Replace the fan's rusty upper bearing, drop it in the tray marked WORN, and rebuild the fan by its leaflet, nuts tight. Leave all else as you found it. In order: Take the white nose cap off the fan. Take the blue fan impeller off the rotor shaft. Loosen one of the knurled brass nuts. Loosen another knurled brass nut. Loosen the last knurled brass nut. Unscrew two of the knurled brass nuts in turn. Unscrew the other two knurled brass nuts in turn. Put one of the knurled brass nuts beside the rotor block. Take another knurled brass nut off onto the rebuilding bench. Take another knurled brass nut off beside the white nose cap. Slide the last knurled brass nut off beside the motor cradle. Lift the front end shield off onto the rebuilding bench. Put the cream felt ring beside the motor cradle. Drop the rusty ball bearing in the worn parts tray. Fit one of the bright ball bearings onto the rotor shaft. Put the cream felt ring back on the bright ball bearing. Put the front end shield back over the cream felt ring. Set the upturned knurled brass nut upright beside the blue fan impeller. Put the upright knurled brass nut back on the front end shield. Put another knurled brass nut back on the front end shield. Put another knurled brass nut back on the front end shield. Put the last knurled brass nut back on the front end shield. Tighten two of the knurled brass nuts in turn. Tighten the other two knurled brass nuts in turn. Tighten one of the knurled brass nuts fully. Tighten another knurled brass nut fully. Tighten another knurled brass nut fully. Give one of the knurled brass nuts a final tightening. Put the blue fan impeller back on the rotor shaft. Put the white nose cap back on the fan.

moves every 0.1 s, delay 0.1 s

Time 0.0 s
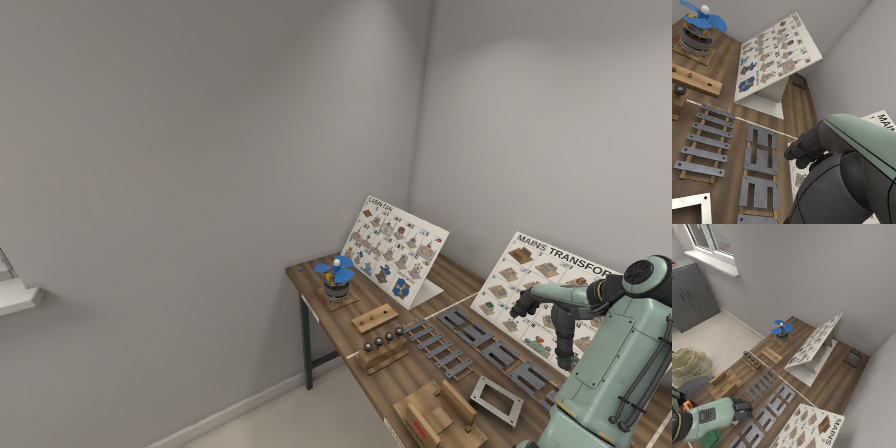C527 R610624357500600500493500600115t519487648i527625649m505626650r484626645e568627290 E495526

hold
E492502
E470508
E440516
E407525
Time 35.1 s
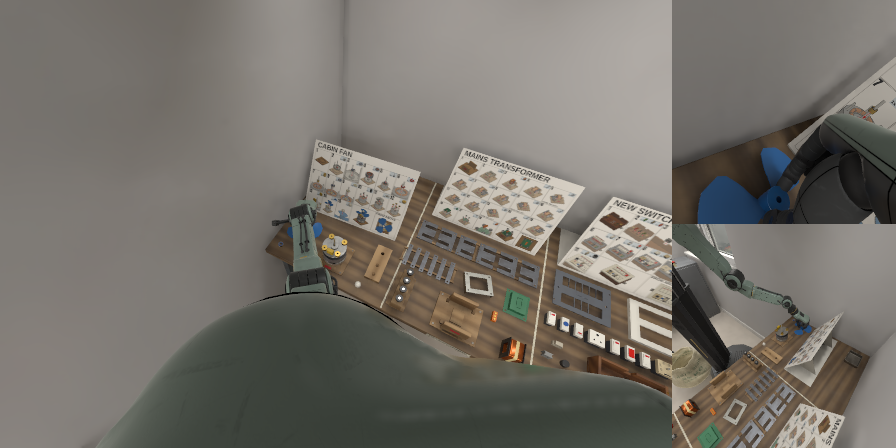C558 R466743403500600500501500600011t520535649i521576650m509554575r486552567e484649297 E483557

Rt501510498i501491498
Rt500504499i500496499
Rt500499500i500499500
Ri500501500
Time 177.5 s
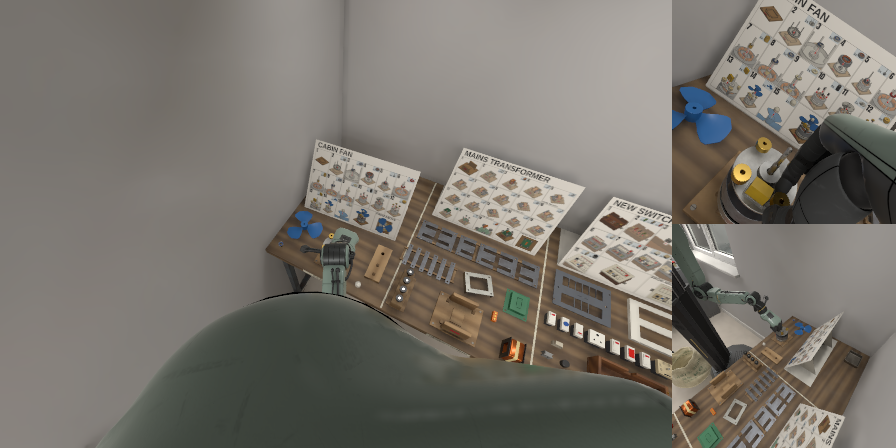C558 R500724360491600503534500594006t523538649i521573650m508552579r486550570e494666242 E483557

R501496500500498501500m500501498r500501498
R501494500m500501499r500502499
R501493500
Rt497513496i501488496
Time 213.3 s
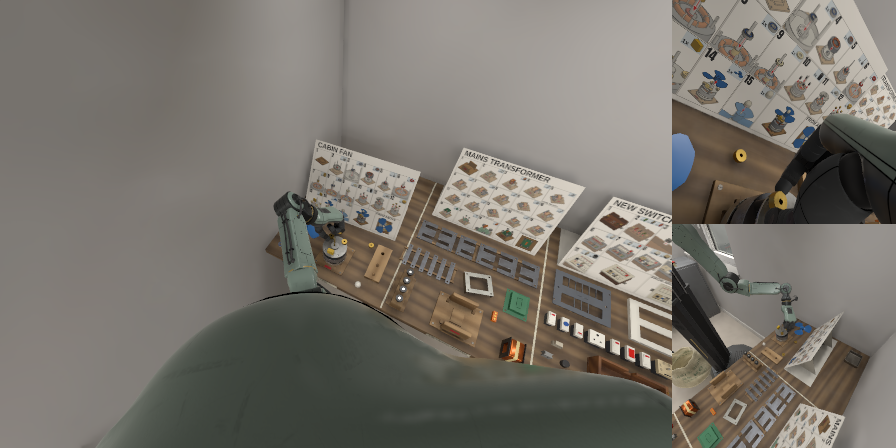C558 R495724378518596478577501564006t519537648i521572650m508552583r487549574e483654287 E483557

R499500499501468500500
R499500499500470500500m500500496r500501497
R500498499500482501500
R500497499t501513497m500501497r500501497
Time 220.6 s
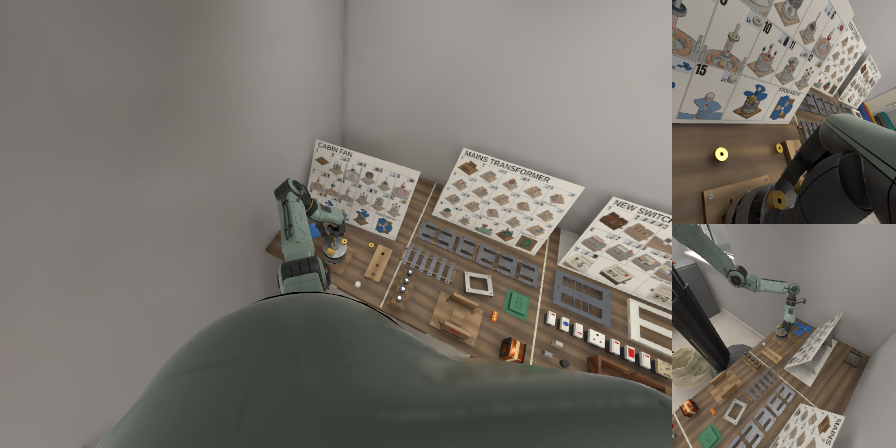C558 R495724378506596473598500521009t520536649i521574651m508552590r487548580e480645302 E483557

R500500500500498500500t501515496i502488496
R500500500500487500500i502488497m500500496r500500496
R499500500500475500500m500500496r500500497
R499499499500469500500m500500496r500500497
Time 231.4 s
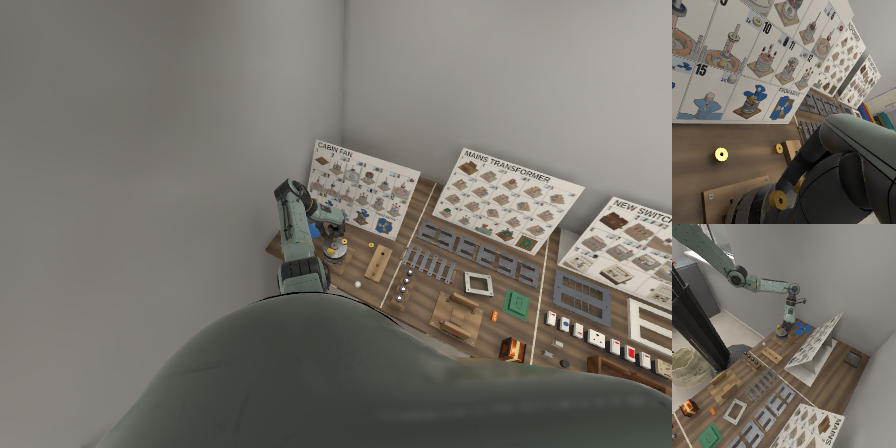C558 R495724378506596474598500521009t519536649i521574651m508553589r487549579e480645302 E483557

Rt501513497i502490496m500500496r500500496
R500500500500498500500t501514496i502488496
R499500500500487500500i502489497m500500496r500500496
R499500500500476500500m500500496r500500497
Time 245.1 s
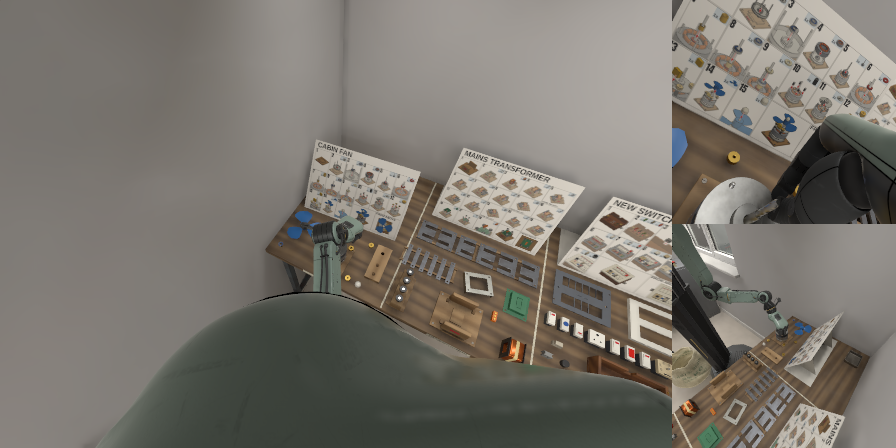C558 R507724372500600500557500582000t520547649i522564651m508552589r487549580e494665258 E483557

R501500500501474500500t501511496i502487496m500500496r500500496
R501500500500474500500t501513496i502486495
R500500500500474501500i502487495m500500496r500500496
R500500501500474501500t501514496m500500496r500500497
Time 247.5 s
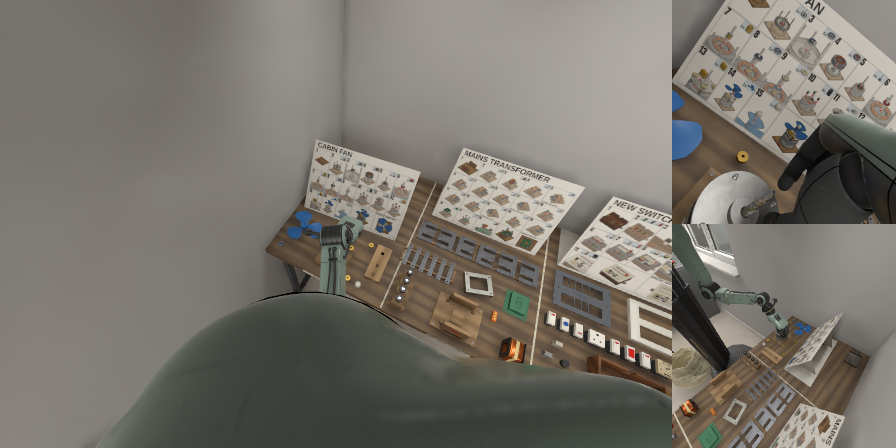C558 R507724371500600500550500587015t520532648i520580650m508553589r487548580e494665257 E483557

hold
Rt500504500i501495500
R501500500t500503500i500495500
R501500500500500500500t500503500i500495500
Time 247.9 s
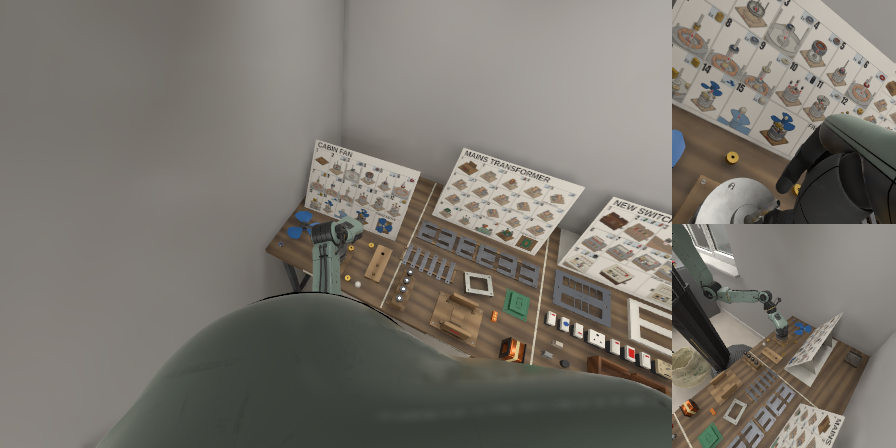C558 R507724371500600500562500579009t520536648i521575650m508553589r487548580e494664259 E483557

Rt500503500i500495500
Rt500503500i501495500
Rt500503500i501495500
Rt500503500i501495500
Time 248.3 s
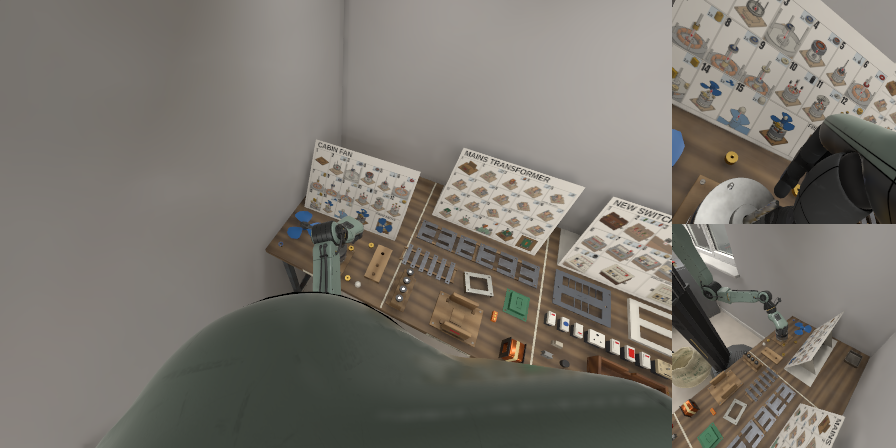C558 R507724371500600500562500579002t520540648i522569650m508553589r487548580e494664259 E483557

Rt499503500i500495500
Rt499503500i500496500
Rt499504501
Rt500504500
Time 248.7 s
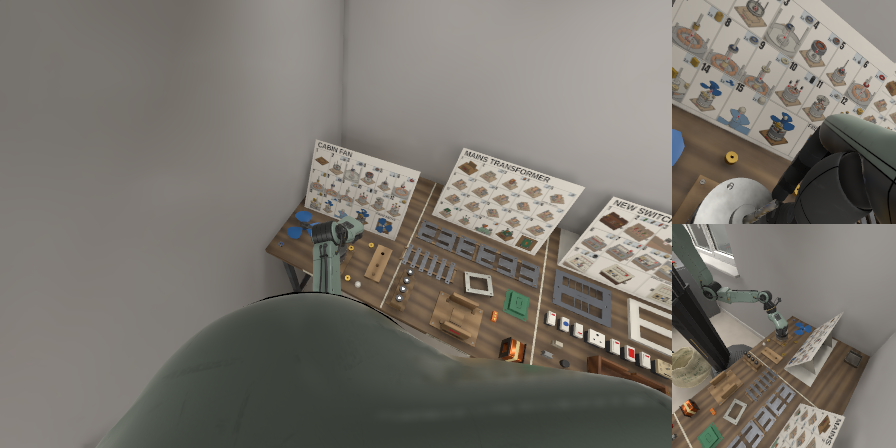C558 R507724371500600500562500579000t519543648i522564651m508553589r487548580e494664259 E483557

R500500500500498500500t500505500
R500500500500488500500t500502499i500498499
R500500500500478500500t501505498i501494498m500500499r500500499
R500500500500474500500t501510497i502489497m500500496r500500496
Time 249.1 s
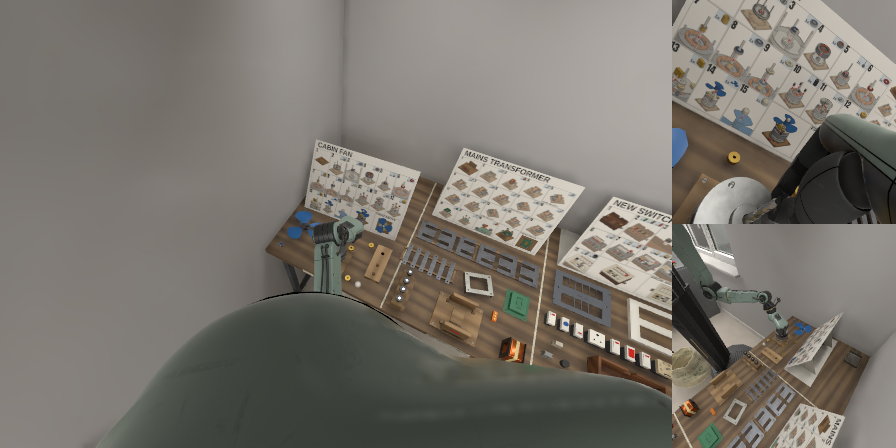C558 R507724372500600500555500583000t519547649i522563651m508553589r487548580e494665258 E483557

R500500500500474500500t501513496i502487496
R500500500501474500500i502487495m500500496r500500496
R500500501501474501500i502489496m500500496r500500497
R500500501500474501500t502513496i502488496m500500496r500500497
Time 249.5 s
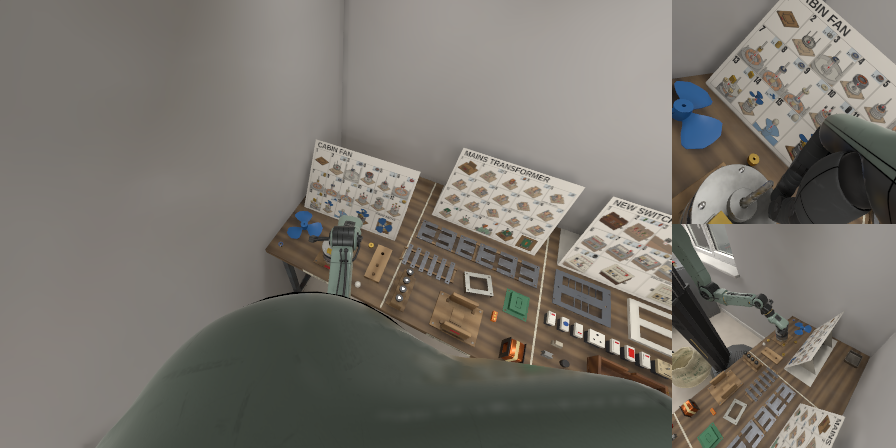C558 R507724372501600500518500598000t519547648i523561650m508553585r487549576e496665256 E483557

R500499501500474500500m500500496r500500497
R500500500500476500500i502488496
R500500500500486501500t501505498i500497499m500500501r500500501
Rt501494500i498514502m500499506r500500505
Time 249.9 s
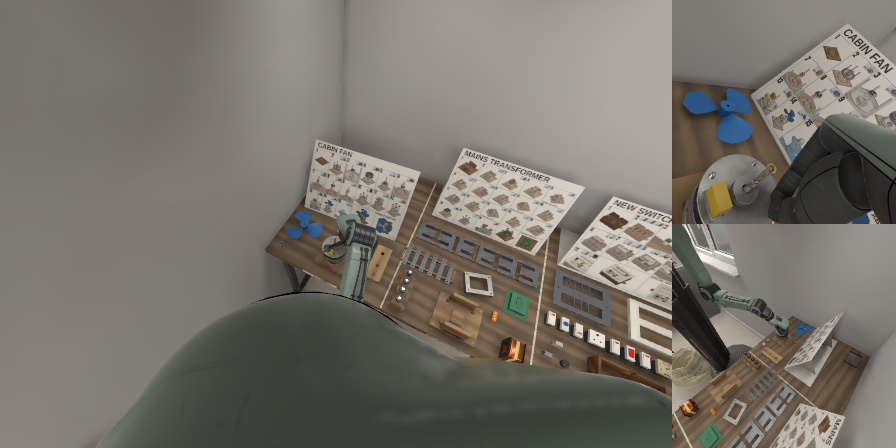C558 R507724372501600500480500598000t519547649i523560650m508553580r487549572e498664259 E483557

Rt501486500i498516500m500500507r500500507
R500500499500500500500i498517500m500500507r500500506
Rt500490500
hold
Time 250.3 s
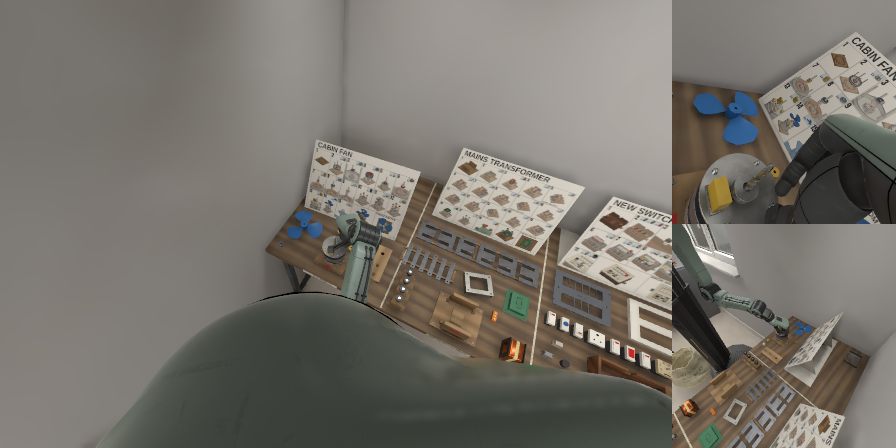C558 R507724372500600501476499597008t520537649i521575650m508553587r487548579e499664260 E483557

hold
hold
hold
R499500500500502500500
R500500500500512500500
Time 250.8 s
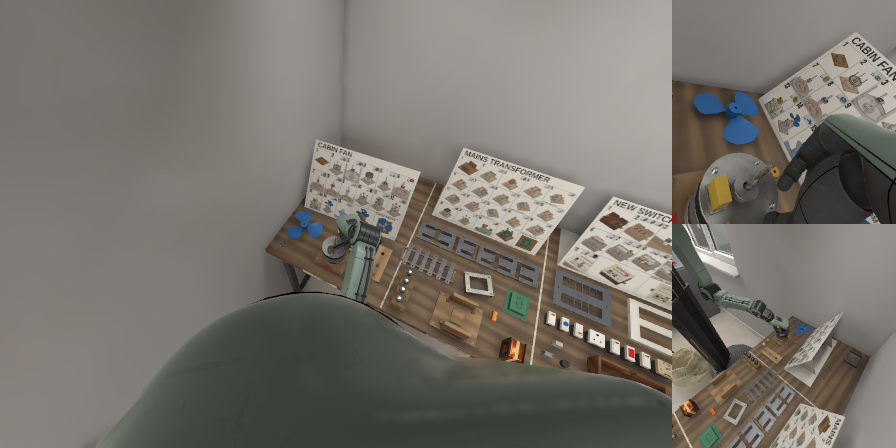C558 R507724372500600501476499597014t520533648i520580650m508553590r487548580e499664260 E483557

R500500500500522500500
R500500499500526500500
R499500500500526499500
R499500500500526499500
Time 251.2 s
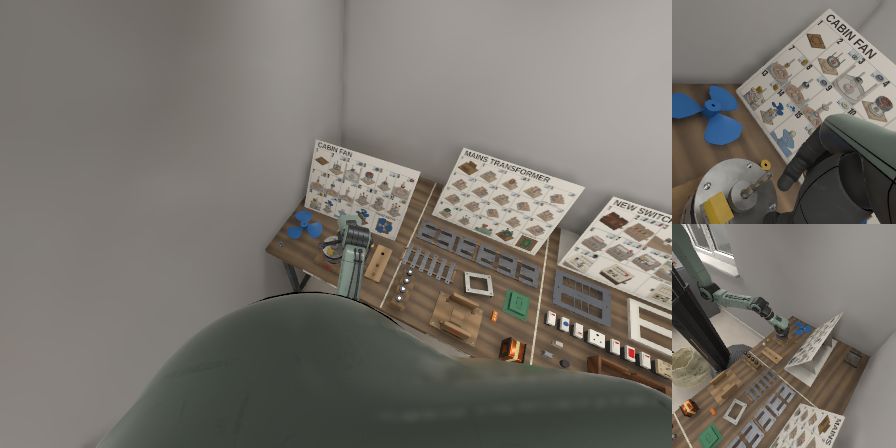C558 R507724372499600500504500600014t520533648i520580650m508553590r487548580e497665256 E483557

R500499500500526500500
R500500500500526500500
R500500500500527499500
R500499500500524499500t500502500i501496499
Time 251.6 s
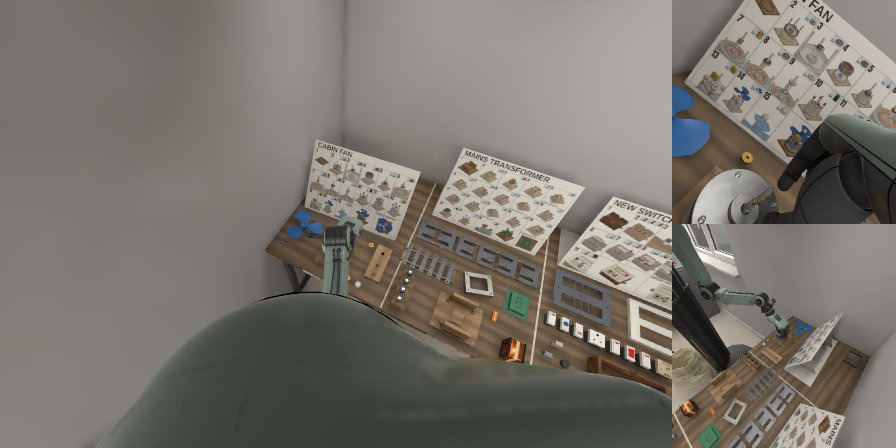C558 R507724372499600500542500591014t520533648i520580650m508553590r487548580e495665256 E483557

R500499500500514500500t500505500i501494500
hold
Rt500504500i500496500
R500500500t499503500i500494500
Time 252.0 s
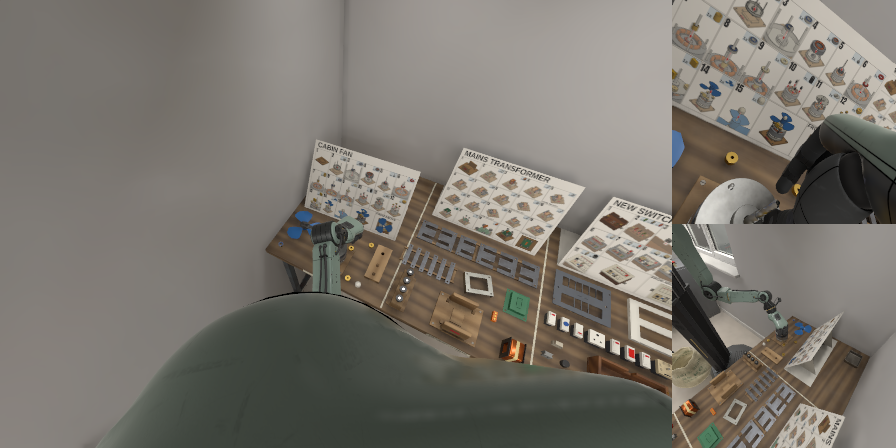C558 R507724371500600501562500578008t520537648i521575650m508553590r487548580e494664258 E483557

Rt499503500i500494500
Rt500504500i501495500
Rt500504500i501494500
Rt501504500i501494500
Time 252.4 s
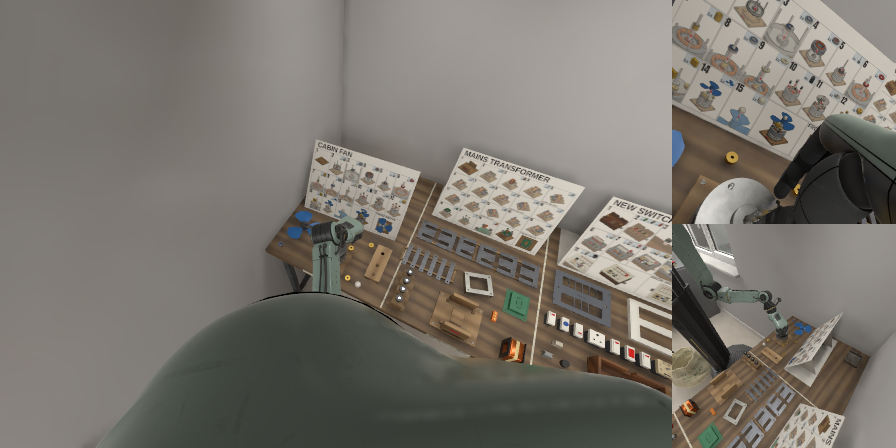C558 R507724371500600500562500579001t519540648i522569650m508553590r487548580e494664259 E483557

Rt500504500
Rt500504500
Rt500504500
R500500500500496500500t500504500i500499500
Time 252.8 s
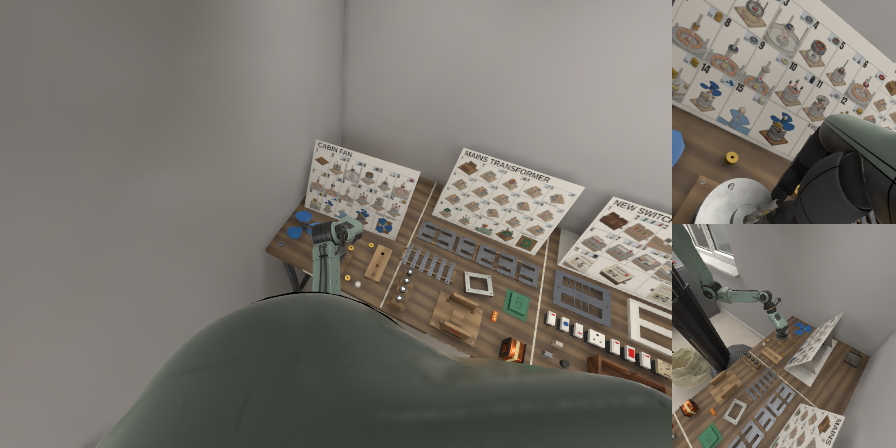C558 R507724371500600500562500579000t520545649i522563651m508553590r487548580e494664259 E483557

R500500500500486500500t500504500
R501500500500477500500t500503499i500495499r500500499
R501500500500474500500t500507498i501492498m500500497r500500497
R500500500500474500500t501512496i502487496m500499496r500500496
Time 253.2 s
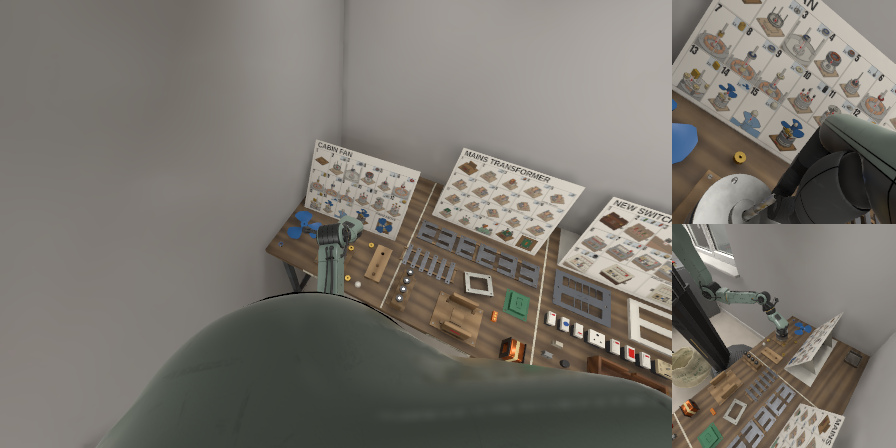C558 R507724372500600500545500589000t519547649i522563651m508553590r487548580e495665256 E483557

R500500500501475500500t501513495i502486495
R500500501501475500500t501511497i502490497m500500496r500500496
R500500501500475501500t502511496i502489496m500500496
R500499501500475501500m500500496r500500497
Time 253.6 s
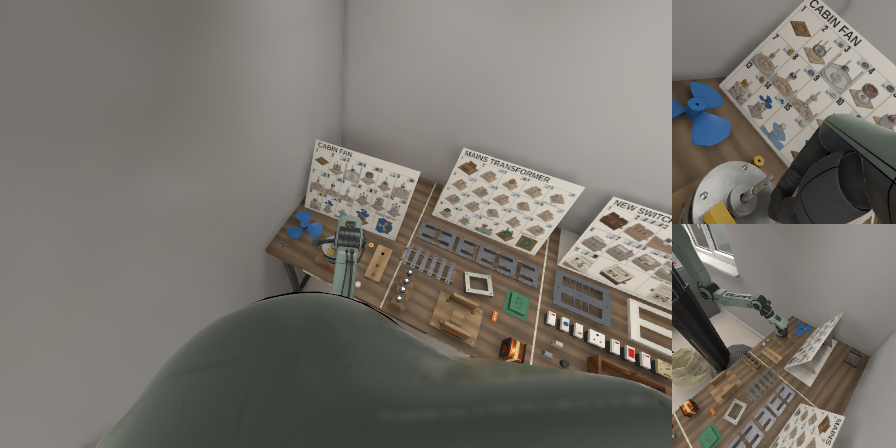C558 R507724372501600501508499600000t519548648i523561650m508552585r487548575e496665256 E483557

R500499500500483500500t501505499i500498500m500500497r500501497
R500499499500493500500t501507498i500498499m500501500r500501500
R499498499i500497499m500500502
R500497500t500506498i500498499m500500503r500500503
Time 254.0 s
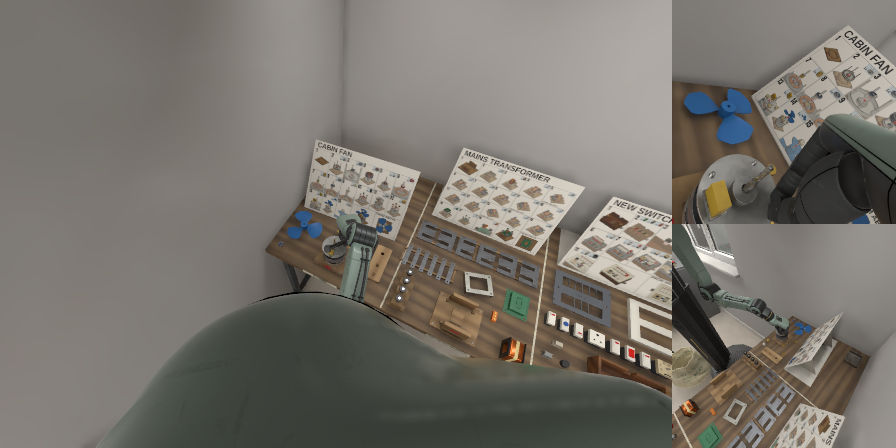C558 R507724372500600501482499598000t519546649i523560650m508552581r487549572e498664258 E483557

R500498500m500500503r500499503
Rt501507498m500500503
Ri500497499
Rt501508498m500500501
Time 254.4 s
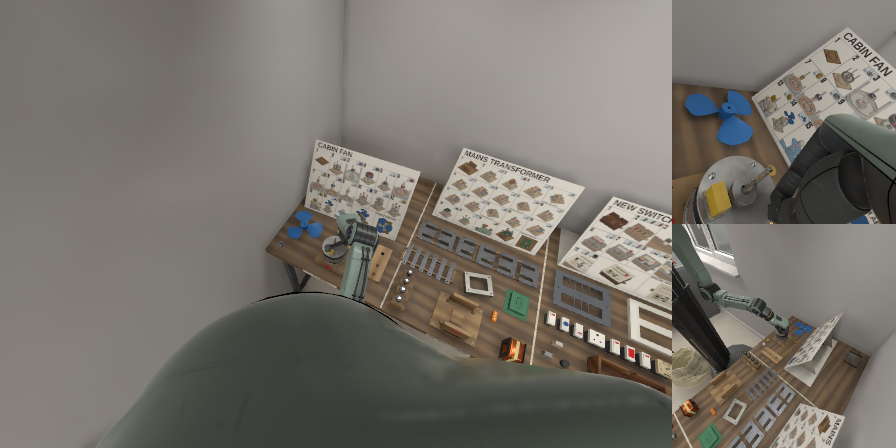C558 R507723372500600501482499598000t519546649i523560650m508552585r487549575e498664259 E483557

hold
Rm500500499
Rt501506498i500498499
Rt501506499m500500501r500500501
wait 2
Rt501504499i500502501r500500501
Rm500500502r500500502
Rr500500502
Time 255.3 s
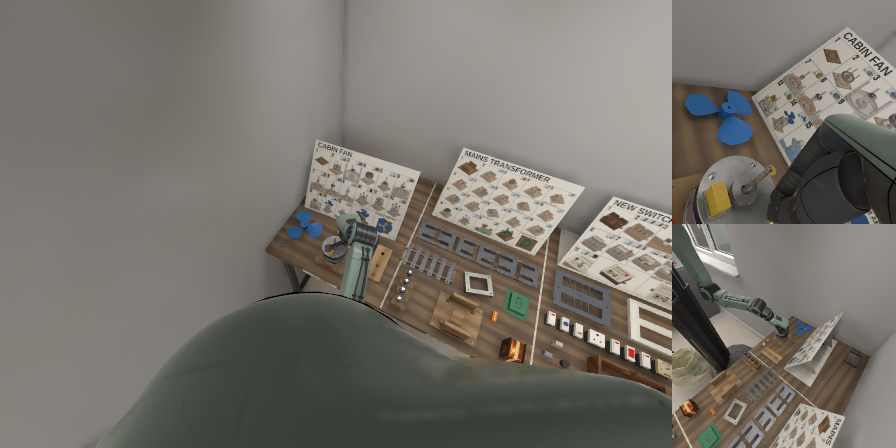C558 R507723372500600501483499598000t519546650i523560650m508552587r487548577e498664259 E483557

Rt501508498i501495499m500500501r500500501
Rt501510497i501492497m500500498r500500498
Rt501512496i501489496m500500496r500500496
Rt502514495i502487495
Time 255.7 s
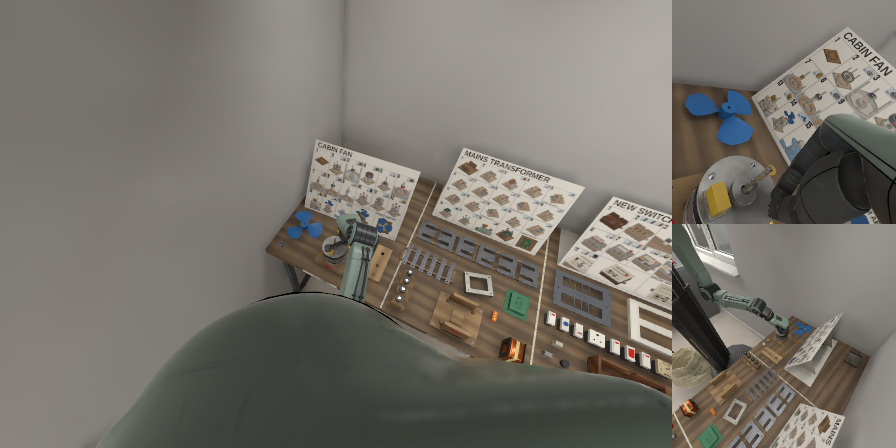C558 R507723372500600501483499598000t519548649i523562650m508552587r487548577e498664259 E483557

R500499500i502486495m500500497r500500497
R500492500t502510497i502490497m500500499r500500499
R500483500t501501499i500499499m500500503r500500503
R499474499499498500500t501493500i499508500m500500505r500500505
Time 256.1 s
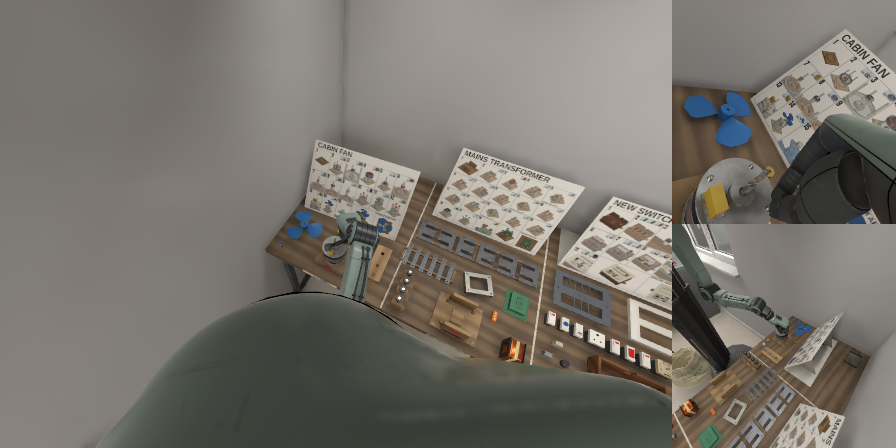C558 R507721372500600501483499598000t519549649i522563650m508552584r487548574e498664258 E483557

R497469499499495500500t501499500i499504500m500500505r500500505
R494471499500486500500t501500500
R492477497500475500500t500501500i500498500
R492484497499473501500t500503500i501495500
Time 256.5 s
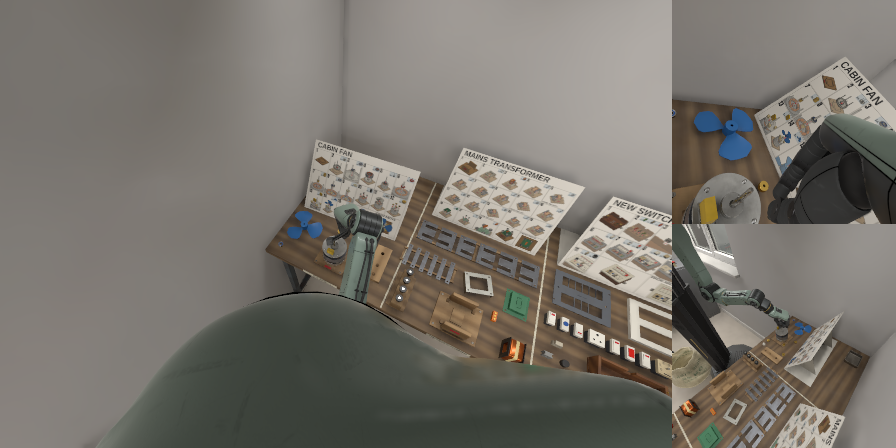C558 R505708371500600501468499595000t519546649i522566650m508552589r487548579e499664261 E483557

R492489498499476501500t500502499i500497499
R495494498500485500500t501507498i501494497m500500498r500500498
Rt501512496i502489496m500500496r500500496
R499500500499499501500t501514496i502487496
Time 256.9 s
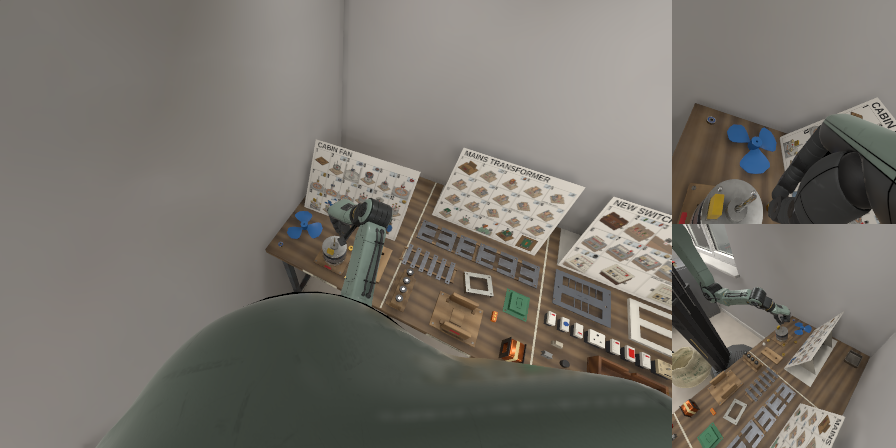C558 R502704370500600501442499581000t520548648i522563650m508552588r487548578e501663266 E483557

Ri502488496m500500496r500500496
R500500500m500500496r500500497
Rr500500497
Rt501507498i501495498
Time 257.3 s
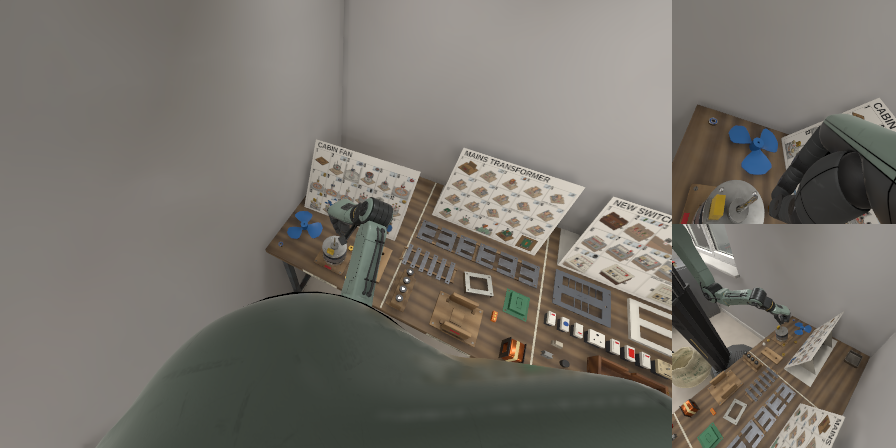C558 R502704370500600500442500581000t519550648i522563650m508552583r487549574e501662267 E483557

Rt500488503i499515503m500500501r500501500
Rt499470504i497536503m500500504r500500503
Rt498450502i497552500m500500507r500500506
Rt502457500i499541498m500500503r500499506
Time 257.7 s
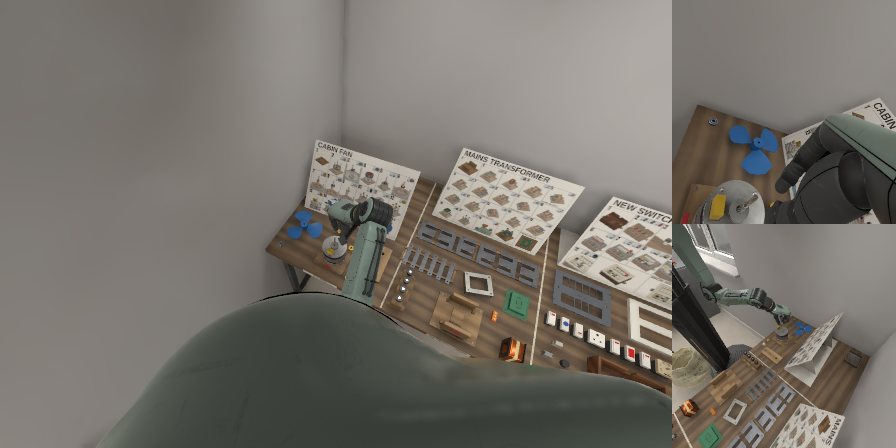C558 R502704370499600500442500581018t519532652i520586654m508552585r487549574e501662267 E483557

Rt502467496i500521497m500500503
Rt501481496i500513497m500500502r500500502
Rt500489497
hold
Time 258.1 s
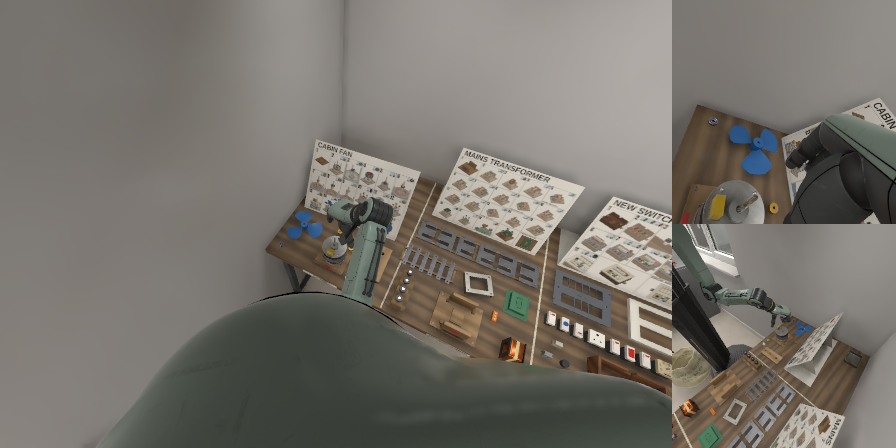C558 R502704370499600500442500581076t520491649i520618651m508552589r487548579e501662267 E483557

hold
R499501500500497500500t500504501i500498501
R498502500499493501500t500507502i500495501m500500499
R497502500499492501500t500505501i500498500m499500500
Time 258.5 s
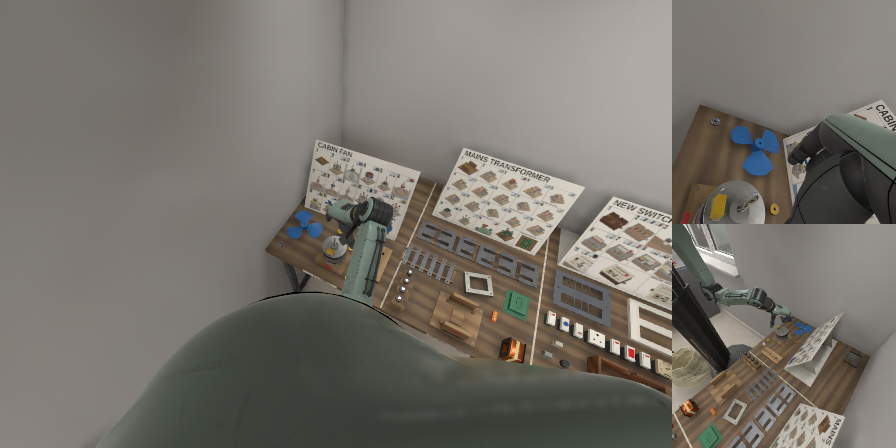C558 R502704370499600500439500579079t520489648i520621650m508552590r487548580e501662267 E483557

R497502499498492501500t500506500i500497500
R497503499498493501500t500507500i500495500
R497502499499493501500t500509499i500493500
R497502499499492502500t500510500i500491500
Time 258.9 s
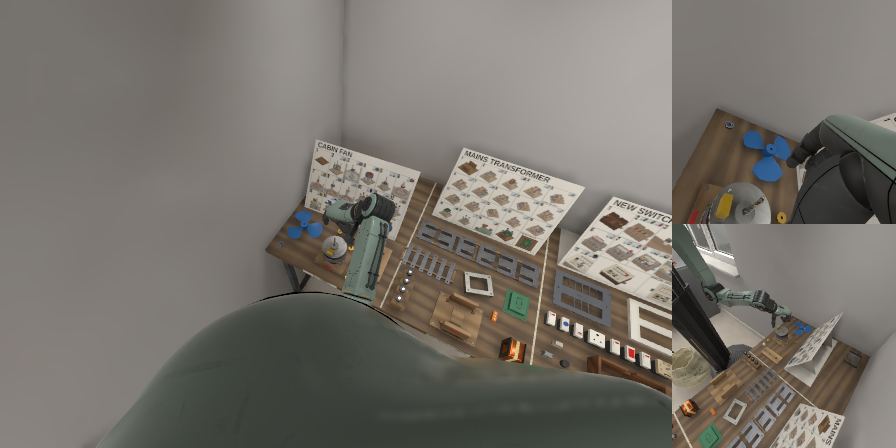C558 R500706370498600497430501572067t520498649i520615650m507552589r487548580e503661271 E483557

R497502499498492502500t500510500i500491500
R498503500498493501500t500508499i500490499
R497502500499493501500t500505500i500489493
R497502499499492501500t500505496i501489487
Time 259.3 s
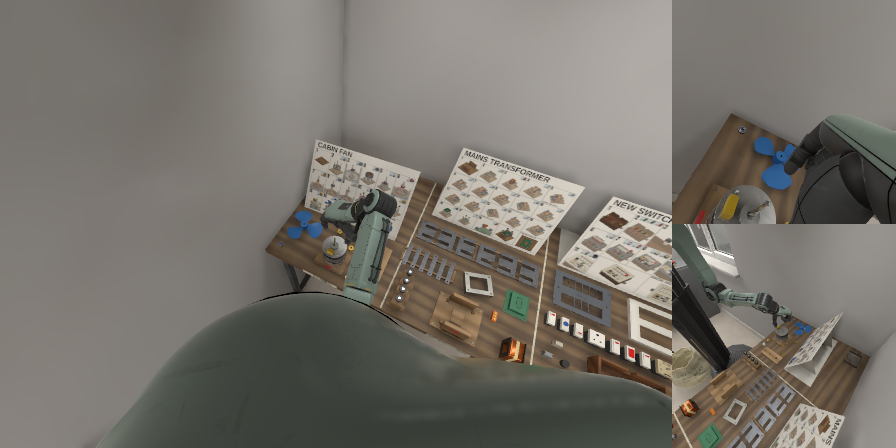C558 R499707369496600495422500563049t520510648i520603649m507552589r487548580e504660275 E483557

R497502499499492501500t500506492i500495492
R497502499498493501500t501508486i501497492
R497503500498493501500t502509483i502495491
R498506500499493501500t502509488i502492492
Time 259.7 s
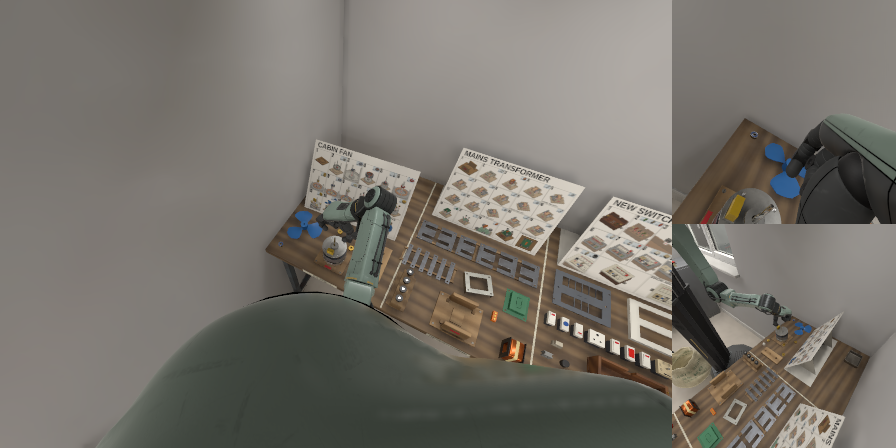C558 R498708369496600492415500553036t521518638i521593637m507552589r487548580e505658279 E483557

R498508500499495501500t501505494i501496495
R498509499t500503499i500497499
R499509500500499500500i500497500
R500506500t500501500
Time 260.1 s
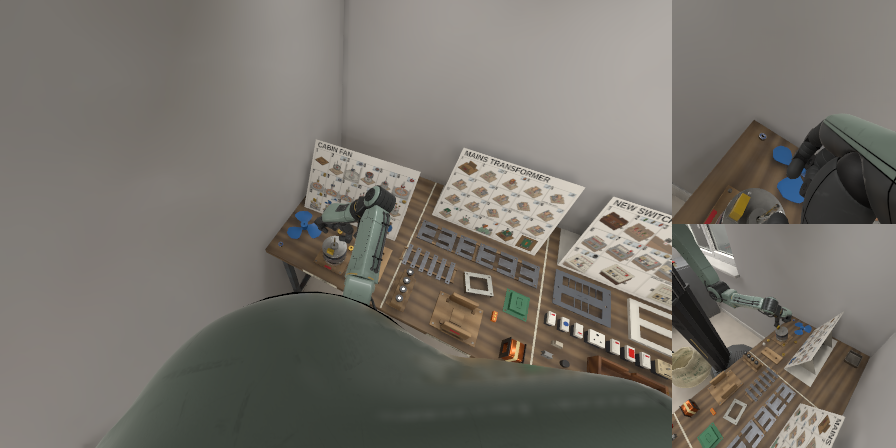C558 R497711369495599491412500548025t522525629i522587630m507552589r487548580e505657281 E483557

Ri500499500
Rt500502500
hold
R500502499
R500511499
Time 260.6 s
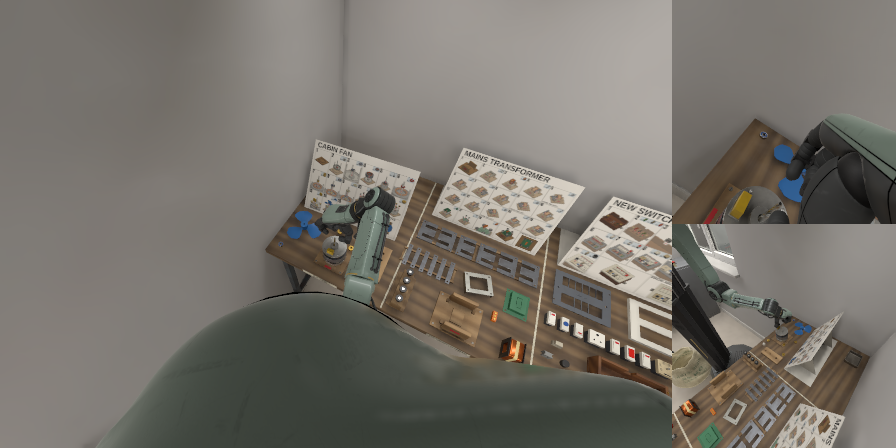C558 R497712369495599491412500548023t522527629i522585631m507552589r487548580e505657281 E483557

R500521499500499500500
R500529500
R500531500500500500500
R500526500
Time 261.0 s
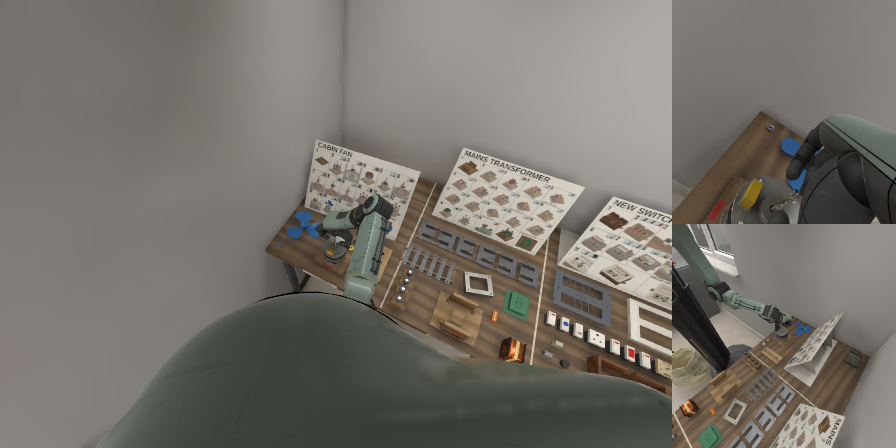C558 R497723369495599490412500547022t522527629i522585631m507552589r487548580e506657282 E483557

R500519500
R500510500
hold
hold
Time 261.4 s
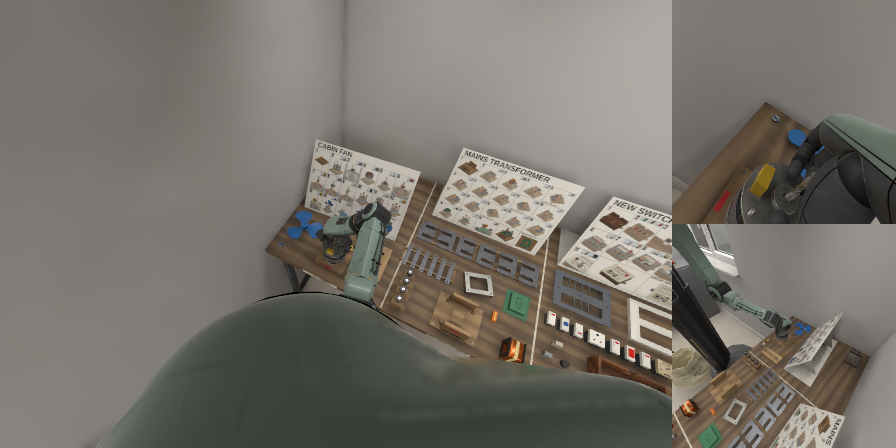C558 R497730369495599490412500547022t522527629i522585631m507552589r487548580e506656283 E483557

Rt500501500i500498500
Rt500505500i501495500
hold
Rt500504499i501495500
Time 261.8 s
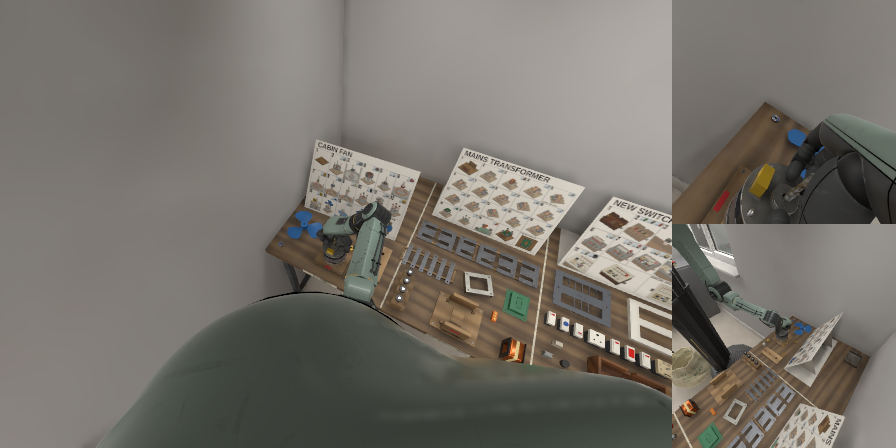C558 R497729369495599491412500547019t522530629i523582631m507552589r487548580e506656283 E483557

Ri500495500
Ri500495500
Rt500502500i500495500
Rt500503500i500498500
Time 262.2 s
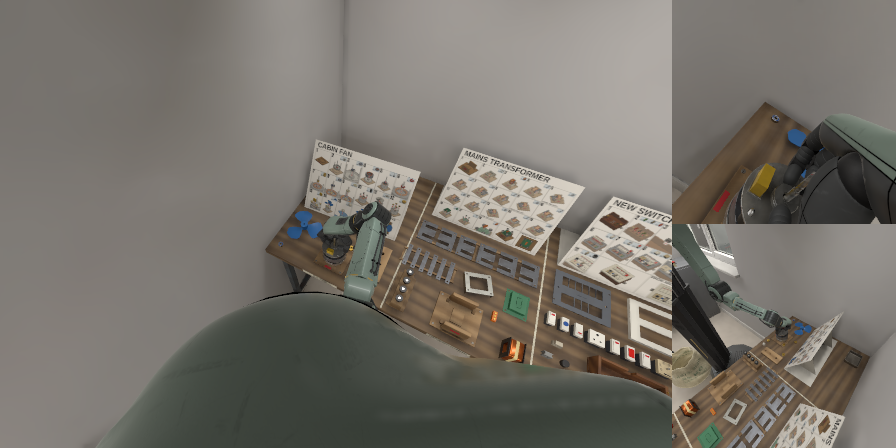C558 R497729369495599491412500547013t522533629i523577631m507552589r487548580e506656283 E483557

Rt500501499i500497498
Rt500506497i501493496m501500497r500500497
Rt501510495i502489494m501500496r500500496
Rt501510496i502490495
Rt500505498i501493497m500500496r500500496
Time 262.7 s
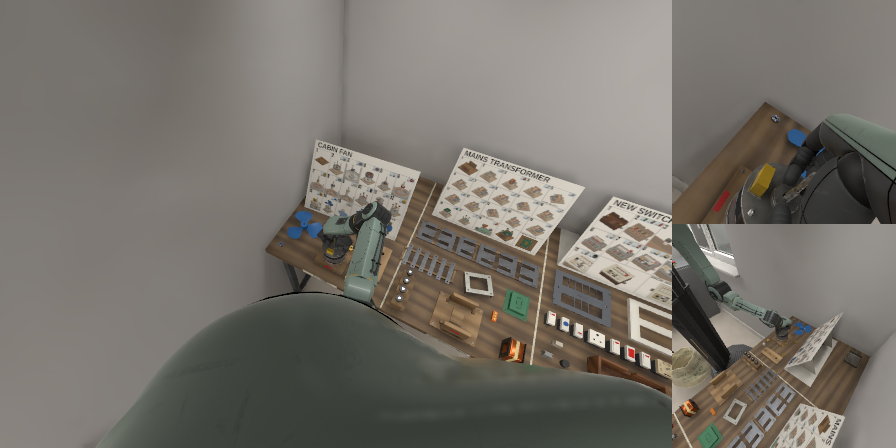C558 R497729369495599491412500547012t522534629i523577631m508552586r487548577e506656283 E483557

Rm500500496
Rm500500496r500500497
Rm500500496r500501497
hold
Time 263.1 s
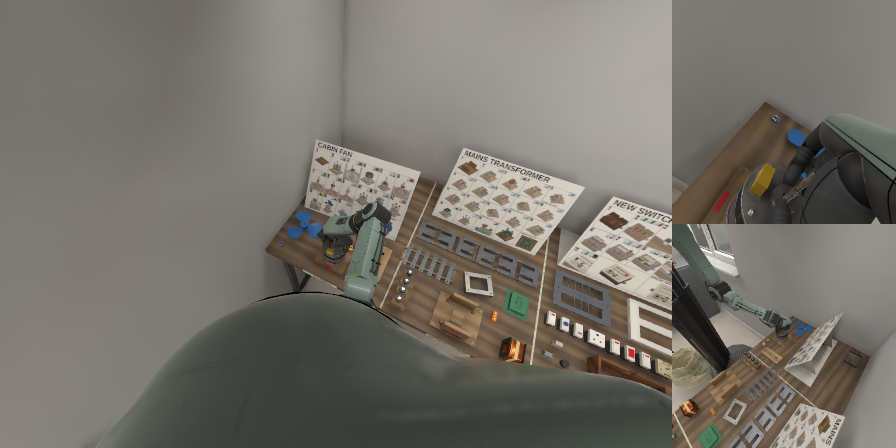C558 R497729369495599491412500547012t522534629i523577631m508552582r487548573e506656283 E483557

Rm500500496r500501497
R500496500
R500490500m500501497r500501497
R500480500
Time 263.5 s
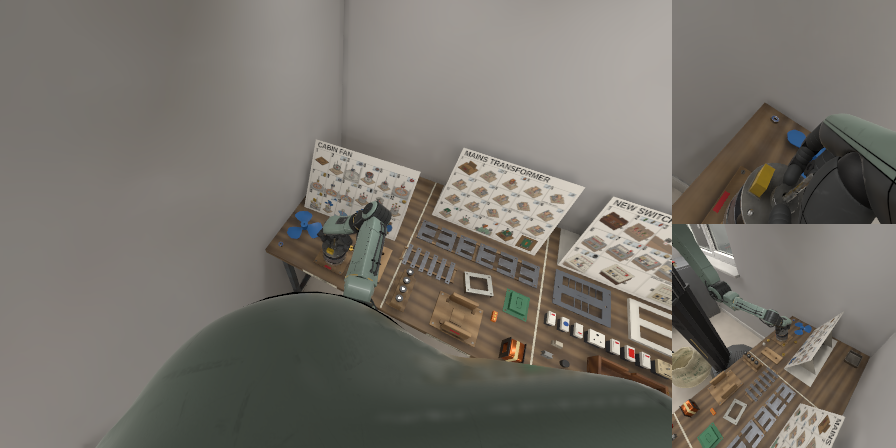C558 R497728369495599491412500547012t522534629i523577631m508552577r487550570e506656283 E483557

R500472500
R500466500t500506497m500501499r499502499
R498465500t501507496i502491496
R488470501499504500500t501509496i502490496
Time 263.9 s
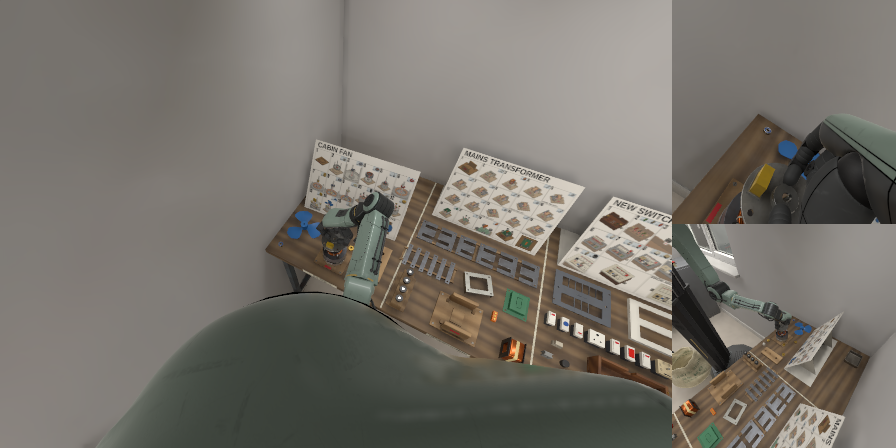C558 R497715369495600491412500547013t522534629i523577631m508554576r486551567e505657281 E483557

R474479503499508500500t501510495i502488494
R460496504500511500500t500512495i502487494
R451513504500514501500t501513494i503485493
R450524504500516501500
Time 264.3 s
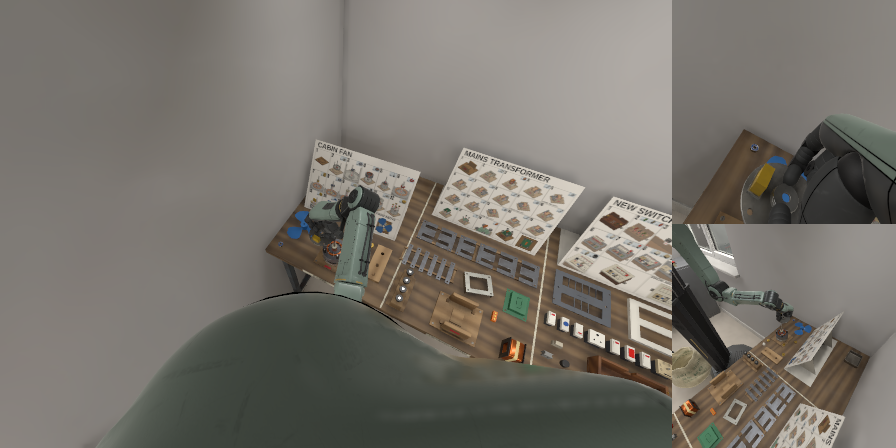C558 R483710370494599491419500559013t523534629i523577631m508554576r486552567e501659278 E483557

R455529504501516500500t501515493i503484492
R466530503501512500500
R478528502501508501500
R487528501
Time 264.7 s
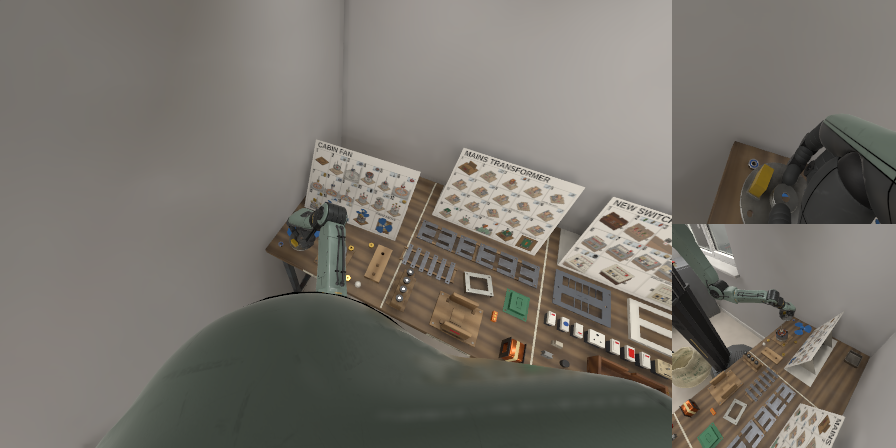C558 R466722372493599492432501574013t523534629i524577631m508554576r486552567e495661272 E483557

R492529501
R496529501
R498529500
R500530500
